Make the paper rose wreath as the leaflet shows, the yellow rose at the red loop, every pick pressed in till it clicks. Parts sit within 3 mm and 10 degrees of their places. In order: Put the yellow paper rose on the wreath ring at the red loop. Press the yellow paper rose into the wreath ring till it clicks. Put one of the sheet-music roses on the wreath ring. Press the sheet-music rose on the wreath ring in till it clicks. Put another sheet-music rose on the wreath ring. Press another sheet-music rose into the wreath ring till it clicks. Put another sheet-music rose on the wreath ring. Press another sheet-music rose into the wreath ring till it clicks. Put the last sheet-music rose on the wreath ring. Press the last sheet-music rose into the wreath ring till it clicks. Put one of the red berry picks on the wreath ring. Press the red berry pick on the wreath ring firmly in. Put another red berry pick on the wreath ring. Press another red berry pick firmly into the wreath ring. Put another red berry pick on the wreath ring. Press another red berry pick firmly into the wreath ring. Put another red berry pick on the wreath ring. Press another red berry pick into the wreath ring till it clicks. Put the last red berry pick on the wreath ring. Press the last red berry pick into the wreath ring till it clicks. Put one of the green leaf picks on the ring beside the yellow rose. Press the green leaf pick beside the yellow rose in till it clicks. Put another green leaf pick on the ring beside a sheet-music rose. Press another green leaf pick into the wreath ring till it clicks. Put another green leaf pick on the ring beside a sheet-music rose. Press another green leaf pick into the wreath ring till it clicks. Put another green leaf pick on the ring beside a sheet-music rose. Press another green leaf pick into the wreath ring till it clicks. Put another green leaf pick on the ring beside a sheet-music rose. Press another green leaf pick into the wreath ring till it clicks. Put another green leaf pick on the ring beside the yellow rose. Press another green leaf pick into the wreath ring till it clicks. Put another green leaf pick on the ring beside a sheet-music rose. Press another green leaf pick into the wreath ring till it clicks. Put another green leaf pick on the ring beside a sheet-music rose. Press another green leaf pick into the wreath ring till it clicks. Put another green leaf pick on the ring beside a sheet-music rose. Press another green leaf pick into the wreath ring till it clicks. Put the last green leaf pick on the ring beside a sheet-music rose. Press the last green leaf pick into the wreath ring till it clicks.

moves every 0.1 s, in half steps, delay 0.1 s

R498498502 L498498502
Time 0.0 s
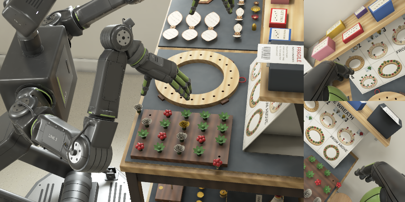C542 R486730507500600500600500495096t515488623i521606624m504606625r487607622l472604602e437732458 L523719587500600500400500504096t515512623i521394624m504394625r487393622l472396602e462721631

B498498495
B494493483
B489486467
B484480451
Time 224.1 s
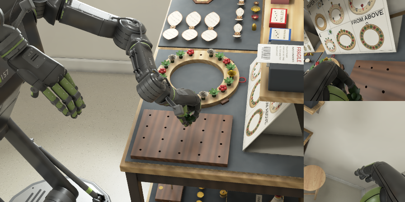C542 R430680451499600500591501457096t515488623i521606624m504606625r487607622l472604602e366683424 L501779531505600503417506445005t515469624i516442624m507457568r490460561l479461555e457736590

L471500608m500500497r500499497l500499498
L471500608
L472500607
L473500604i501506499m500499498r499499499l500499499
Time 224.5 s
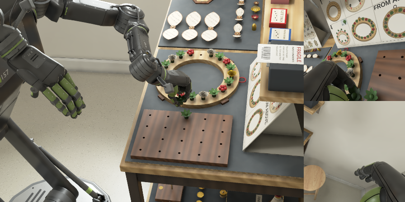C542 R430680451499600500590501457096t515488623i521606624m504606625r487607622l472604602e366683424 L495779557505600503417506445005t515469624i516442624m507457565r490459557l479460552e453737619

L472506603
L473514597e463472594
L478526574m500499499r500498499l500499499
L489540537
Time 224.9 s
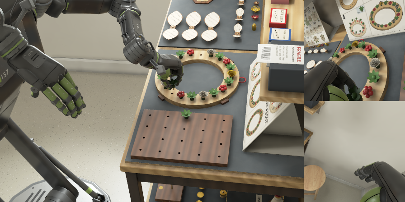C542 R430680451499600500591501457096t515488623i521606624m504606625r487607622l472604602e366683424 L489782578505600503417506444006t515469624i516441625m507456563r490458557l478459551e445732638

L497536509
L500516500
L499502498
hold
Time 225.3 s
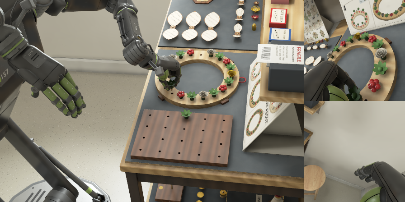C542 R431680451499600500590501457096t515488623i521606624m504606625r487607622l472604602e366683424 L489788581504600503417505444006t515469624i516441625m507455563r490457556l478458551e444733639

hold
hold
hold
hold
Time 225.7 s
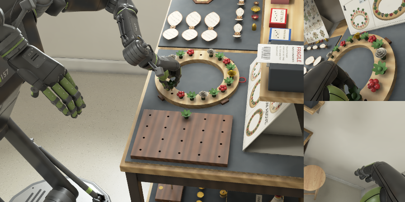C542 R430680451499600500590501457096t515488623i521606624m504606625r487607622l472604602e366683424 L488788581504600503417505444006t515469624i516441625m507455563r490457556l478458551e444734639

hold
L498506501
L497514502
L497516502
L498512501
L500508500
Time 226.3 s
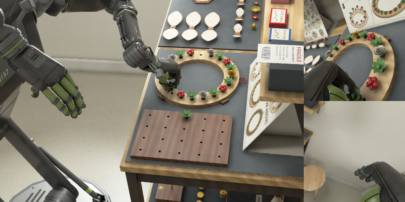C542 R430680451499600500590501457096t515488623i521606624m504606625r487607622l472604602e366683424 L488791581504600503417505444006t515469624i516441625m507455563r490457556l478458551e443735639

hold
L497500500
L497500500
L498502501
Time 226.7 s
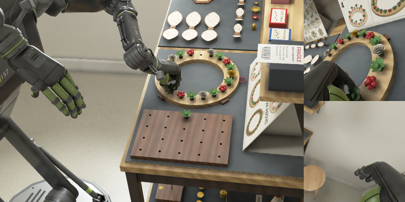C542 R431680451499600500590501457096t515488623i521606624m504606625r487607622l472604602e366683424 L488792581504600503417505444006t515469624i516441625m507455563r490457556l478458551e443735638

L498502501
hold
L497500500
hold
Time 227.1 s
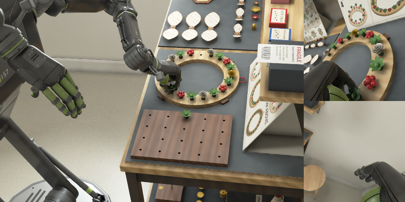C542 R430680451499600500590501457096t515488623i521606624m504606625r487607622l472604602e366683424 L488793581504600503417505444006t515469624i516441625m507455563r490457556l477458551e443735638

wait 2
Lt500496499i500504499
Lt500499500i500501500
Lt500502500i500498500
Lt500504500i499496500l501500500
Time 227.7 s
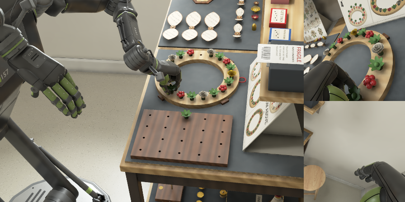C542 R430680451499600500590501457096t515488623i521606624m504606625r487607622l472604602e366683424 L488793581504600503417505444008t515470624i516440625m507455563r490457556l477458551e443735638

Lt500511500i499487500m500501503r500501502l501501502
Lt500517500i499480500m500500504r500501505l502502505
Lt500511500i500485500m500503506r500502507l501502506
Lt500505500i500493500m499501507r500501504l501501503
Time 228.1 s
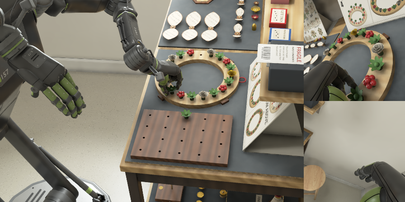C542 R430680451499600500590501457096t515488623i521606624m504606625r487607622l472604602e366683424 L488793581504600503417505444028t515483624i515425625m507455566r490458559l478460554e443735638

Lm499501507r499500503l500500502
Lr500500502l500500502
L497494500
L497484500r500500502
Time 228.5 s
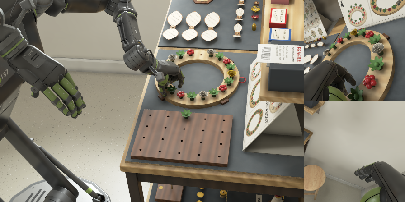C542 R430680451499600500590501457096t515488623i521606624m504606625r487607622l472604602e366683424 L488793581504600503417505444031t515485624i515422625m506457573r490458563l478460557e443735638

L496476498m500500501r500500502l501500502
L495470496r500501501
L483474490r500501501
L466484480
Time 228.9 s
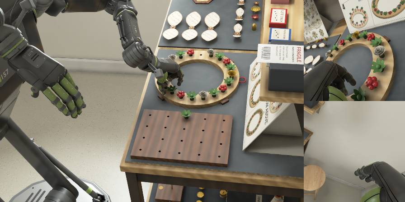C542 R430680451499600500590501457096t515488623i521606624m504606625r487607622l472604602e366683424 L488789580504600503417505444030t515485624i515422625m506457574r490459565l479461559e444734638

L464496476
L474504484
L488510494
L494512499
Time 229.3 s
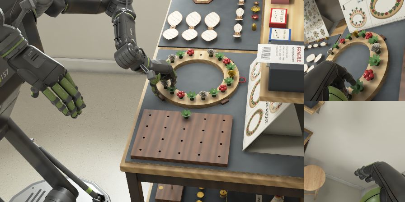C542 R430680451499600500590501457096t515488623i521606624m504606625r487607622l472604602e366683424 L482788576505600503417506444030t515485624i515422625m506457574r490460566l479461560e444737636

L498510501
L498506501498500501500
hold
hold
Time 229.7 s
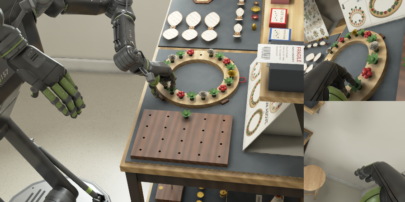C542 R430680451499600500590500457096t515488623i521606624m504606625r487607622l472604602e366683424 L481789576505600503417506444030t515485624i515422625m506457574r490460566l479461560e444737636

L498484501
L500464497e512484496
L517454476e524486476
L533458450
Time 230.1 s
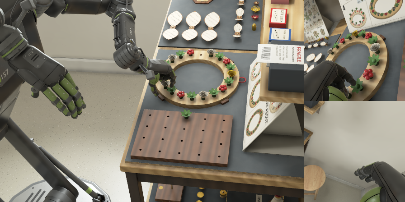C542 R431680451499600500590501457096t515488623i521606624m504606625r487607622l472604602e366683424 L482786576504600503417505444030t515485624i515422625m506457574r490460566l479461560e445736636

L544472433
L548488425
L548496425
L544498433
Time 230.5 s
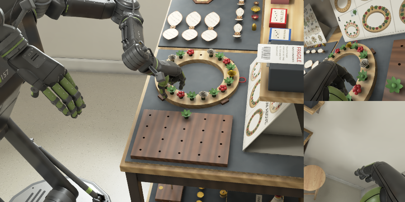C542 R431680451499600500590501457096t515488623i521606624m504606625r487607622l472604602e366683424 L492780560504600503417504444030t515485624i515422625m506457574r490460566l479461560e453737617

L533498450
L522498465
L510496483
L502498496
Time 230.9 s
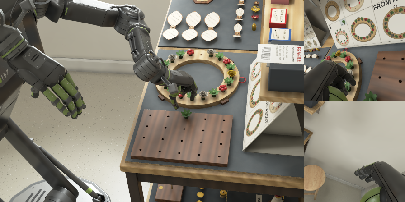C542 R430680451499600500590501457096t515488623i521606624m504606625r487607622l472604602e366683424 L499780550504600503417505444030t515485624i515422625m506457574r490460566l479461560e455738608

hold
hold
hold
hold
L498518501e499500498
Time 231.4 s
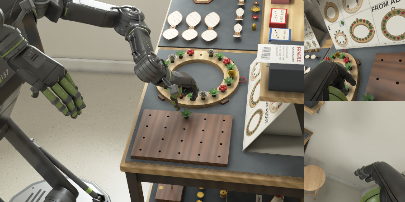C542 R430680451499600500590501457096t515488623i521606624m504606625r487607622l472604602e366683424 L499780550504600502417505444030t515485624i515422625m506457574r490460566l479461560e455738608

L497538502
L497548502
L498546501
L497536500
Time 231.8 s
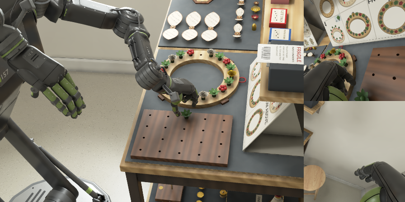C542 R430680451499600500590501457096t515488623i521606624m504606625r487607622l472604602e366683424 L499788550504600503417505444030t515485624i515422625m506457574r490460566l479461560e454740608

L498526501
L498512501
hold
hold
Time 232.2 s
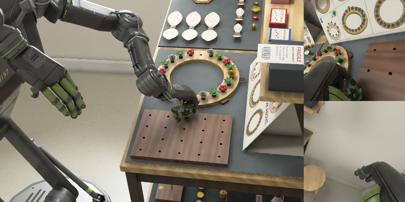C542 R430680451499600500590501457096t515488623i521606624m504606625r487607622l472604602e366683424 L499793550504600503417505444030t515485624i515422625m506457574r490460566l479461560e452742608

hold
Lt500488500i500512500
hold
Lt500488500i500513500
Lt500490500i500506500
Lt500497500i500506500
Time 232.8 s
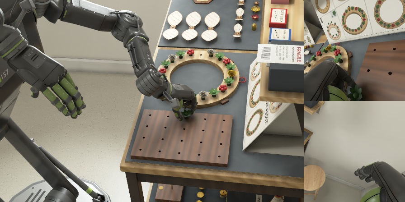C542 R430680451499600500590501457096t515488623i521606624m504606625r487607622l472604602e366683424 L499793550504600502417505444014t515474624i515433626m506457574r490460566l479461560e452742608

Lt500497500i500505500
L498488501t500500499i500503499
L498472501t500495499i500507498m500499499r500500499l501500499
L501450512t501491497i501511496m500500497r500500497l501500497
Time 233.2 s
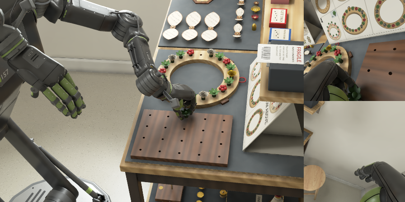C542 R430680451499600500590501457096t515488623i521606624m504606625r487607622l472604602e366683424 L499793550504600503417505444008t515470624i516436626m506457574r490460566l478461560e453742608

L504430527502496499500
L511436551500494500500t501491498m500500497r500500497e509468538
L515468582500492500500i501506499m500500497r500500497l501500498e497472563
L519490601500492500500m500500497l501499498e486478578
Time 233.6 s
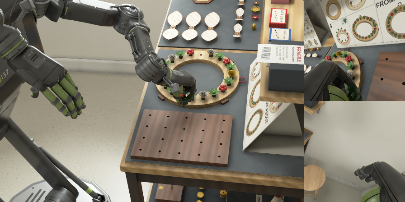C542 R430680451499600500590501457096t515488623i521606624m504606625r487607622l472604602e366683424 L500781555504600503418505442004t515468624i516441624m507457571r490460563l479461557e454737613

L521498607500492500500m500500497r500500497l501499498e480480577
L521498604500490500500m500500497r500500497l500500498e477478572
L520498606501490502500
L520498606501490502500i501508498m500500497r500499497l500500498
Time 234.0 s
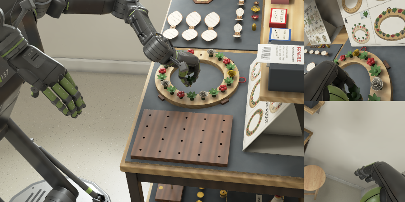C542 R430680451499600500590501457096t515488623i521606624m504606625r487607622l472604602e366683424 L505780578504600503423505437004t515468624i516440625m507457567r490460560l479460554e450732630

L520500603500490500500
L520498603500492500500
L520498606502492499500m500499498r499499499l500499499
L519498604502490499500
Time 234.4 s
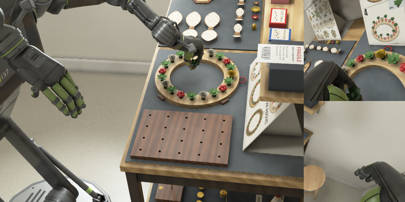C542 R431680451499600500590501457096t515488623i521606624m504606625r487607622l472604602e366683424 L510780601503600503427505432004t515468624i516440625m507457564r490459557l479460553e443727643

L520496603499490498500
L519502601500492500500m500499499r500498499l500499499e477470533
L519512597500492500500e481476525
L513526571500492500500e489492512
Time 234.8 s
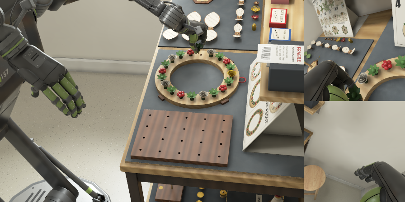C542 R431680451499600500590501457096t515488623i521606624m504606625r487607622l472604602e366683424 L514780623503600504432505427005t515468624i516440625m507456563r490458556l478459552e437720652

L505538535
L499534508
L496516498
hold
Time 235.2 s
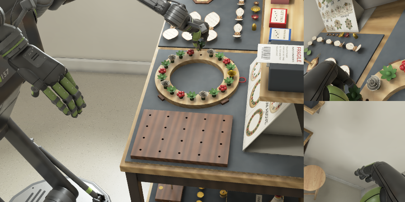C542 R431680451499600500590501457096t515488623i521606624m504606625r487607622l472604602e366683424 L516788633503600504434504425005t515468624i516440625m507455562r490457556l478458551e436721654

hold
hold
hold
hold
L499496498
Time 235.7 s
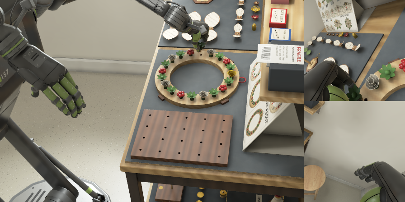C542 R431680451499600500590501457096t515488623i521606624m504606625r487607622l472604602e366683424 L517788633503600504434505425005t515468624i516440625m507455562r490457556l478458551e436721654

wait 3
L499506498
L500514500
L498516501
L497512500
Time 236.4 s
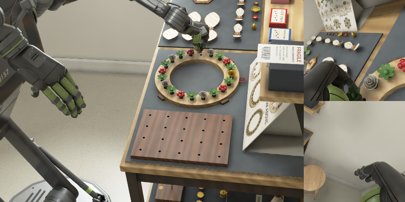C542 R431680451499600500590501457096t515488623i521606624m504606625r487607622l472604602e366683424 L517790633503600504434505425005t515468624i516440625m507455562r490457556l478458551e436722653

L497506500
L497502500
hold
L497500500
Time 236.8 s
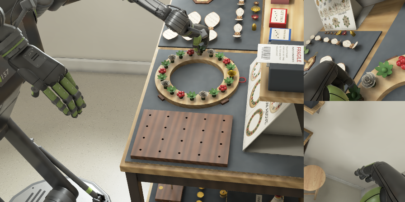C542 R431680451499600500590501457096t515488623i521606624m504606625r487607622l472604602e366683424 L517792633503600504434505425005t515468624i517440625m507455562r490457556l477458551e436722653

hold
L497500500
L497500500
L497500500
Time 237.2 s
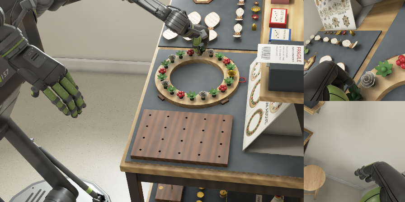C542 R431680451499600500590501457096t515488623i521606624m504606625r487607622l472604602e366683424 L517793633503600504434505425005t515468624i517440625m507455562r490457556l477458551e436723653

hold
hold
Lt500494498i500505498l501500500
Lt500498499i500502499l501500500
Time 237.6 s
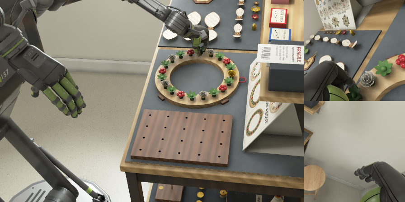C542 R431680451499600500590501457096t515488623i521606624m504606625r487607622l472604602e366683424 L517793633503600504434505425005t515468624i517440625m507455562r490457556l477458551e436723652

Lt500501500i500499500l500500501
Lt500503500i500496500l501500500
Lt500505500i500495500l501500500
Lt500517500i499482500m500502503r500502504l501501503
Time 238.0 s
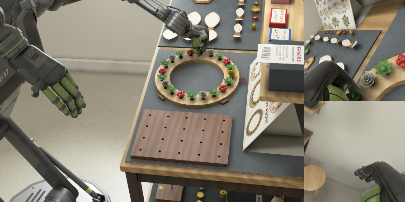C542 R431680451499600500590501457096t515488623i521606624m504606625r487607622l472604602e366683424 L517793633503600504434505425008t515470624i516439625m507455562r490457556l476458551e436723653

Lt500514501i499484501m500502507r500501503
Lt500510500i499489500m500502508r500502507l501501504
Lm500501507r500501504l502503504
Lm499499505r500500504l502502504
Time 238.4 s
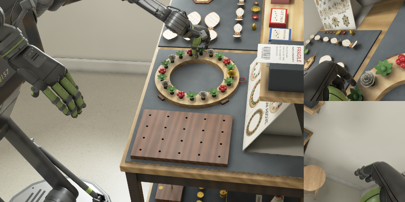C542 R431680451499600500590501457096t515488623i521606624m504606625r487607622l472604602e366683424 L517793633503600504434505425029t515484625i515422625m507457568r490458560l477459554e436723653

L499496498r500500502l501501503
L499488498m500499502r500500502
L498478497r500500502l500500501
L495470496m500500501r500500502l500500501
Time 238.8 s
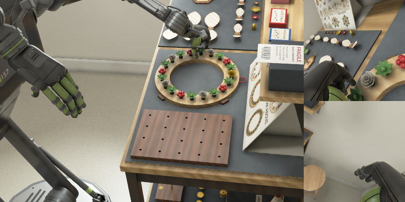C542 R431680451499600500590501457096t515488623i521606624m504606625r487607622l472604602e366683424 L517792633503600504434505425030t515485624i515422625m506456574r490459564l479461559e436722653

L491470494r500501501
L478478479r500501501
L469492466
L473502472
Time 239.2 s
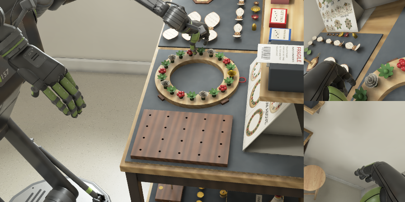C542 R431680451499600500590501457096t515488623i521606624m504606625r487607622l472604602e366683424 L515787631503600504434505425030t515485624i515422625m506456574r490460566l479461559e436721654

L485506486
L494508495
L496510498
L497508500
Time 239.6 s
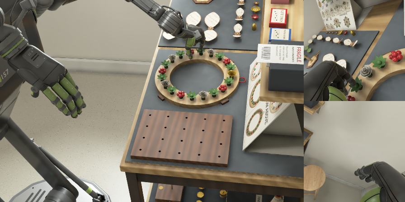C542 R431680451499600500590501457096t515488623i521606624m504606625r487607622l472604602e366683424 L511788627503600504435505425030t515485624i515422625m506456574r490460566l479461559e436721654

Li500499501
hold
hold
L497480500498502501500t500506500i500492500
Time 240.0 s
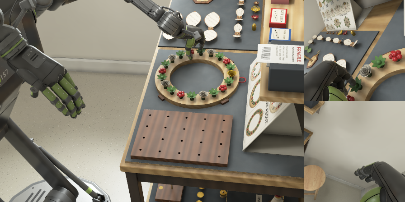C542 R430680451499600500590500457096t515488623i521606624m504606625r487607622l472604602e366683424 L511789627504600504435506425030t515485624i515423625m506456574r490460566l479461559e436722654

L497458500498504501500t500512500i500483500
L498448501500516500500i500487500
L494454499500530500500i500494500
L491460494500536500500
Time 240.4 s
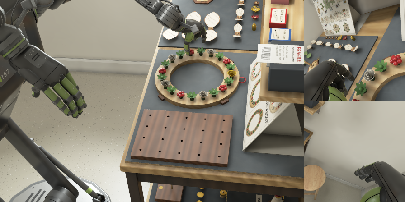C542 R431680451499600500591501457096t515488623i521606624m504606625r487607622l472604602e366683424 L511781627504600504428505431048t515495624i515408626m506456574r490460566l479461559e434718656

L490462492500536500500
L490464490500536500500i500501500
L489464488500536500500
L485466486497536500500
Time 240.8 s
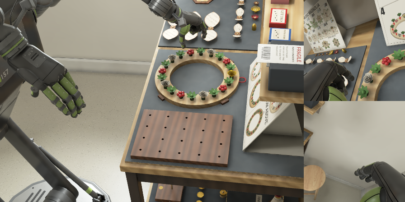C542 R430680451499600500590500457096t515488623i521606624m504606625r487607622l472604602e366683424 L510774625505600503412506453049t515497624i515409626m506456574r490460566l479461559e429711661

L485466486497536500500
L484466484500536500500
L483468483500536500500
L482470481500538500500
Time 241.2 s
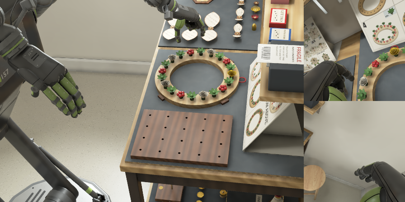C542 R431680451499600500590501457096t515488623i521606624m504606625r487607622l472604602e366683424 L507767622505600501402505479049t515497624i515409626m506456574r490460566l479461559e424704665

L480470482500536500500
L480472482499536498500
L482472481499536498500
L481472479498536501500
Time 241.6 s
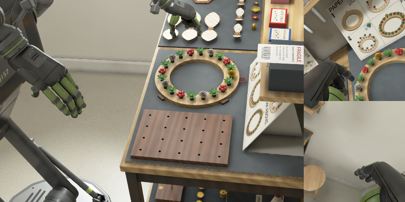C542 R431680451499600500590501457096t515488623i521606624m504606625r487607622l472604602e366683424 L503761618506600500400506506049t515497624i515409626m506456574r490460566l479461559e419698667

L481472479498536501500
L479474480500536500500
L479474480500536500500
L479472480500536500500
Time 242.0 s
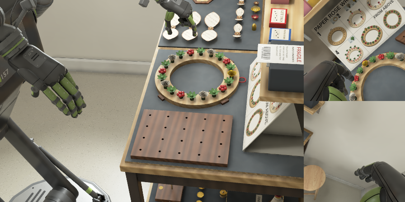C542 R431680451499600500590501457096t515488623i521606624m504606625r487607622l472604602e366683424 L499756613505600498406506533049t515497624i515409626m506456574r490460566l479461559e415694669

L481472479500538500500
L481474479500538500500e497506502
L479474480500536500500
L479472480500536500500
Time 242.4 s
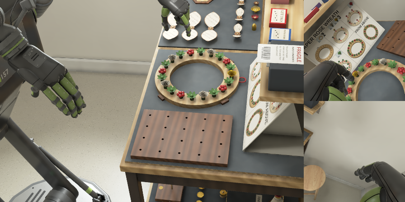C542 R431680451499600500590501457096t515488623i521606624m504606625r487607622l472604602e366683424 L496750609505600497419506558049t515497624i515409626m506456574r490460566l479461559e414693669

L479474480500536500500
L481474479498536501500
L483476483500532500500
L489484488500520500500
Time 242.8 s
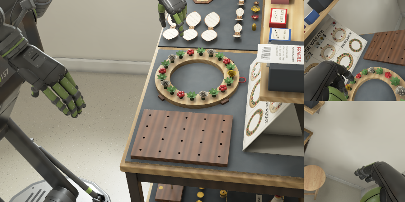C542 R431680451499600500590501457096t515488623i521606624m504606625r487607622l472604602e366683424 L492745605504600495437506577049t515497624i515409626m506456574r490460566l479461559e414694669

hold
L497498500
hold
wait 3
L496500501
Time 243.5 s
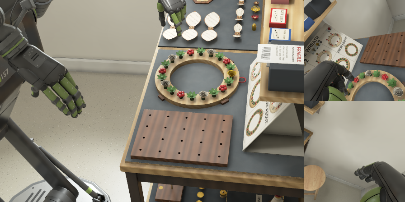C542 R431680451499600500590501457096t515488623i521606624m504606625r487607622l472604602e366683424 L491744604503600495441506581049t515497624i515409626m506456574r490460566l479461559e415695669

hold
L497498500
hold
hold
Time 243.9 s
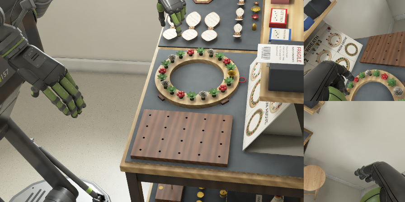C542 R431680451499600500590501457096t515488623i521606624m504606625r487607622l472604602e366683424 L491744604503600495441506581049t515497624i515409626m506456574r490460566l479461559e415695669

hold
hold
hold
hold
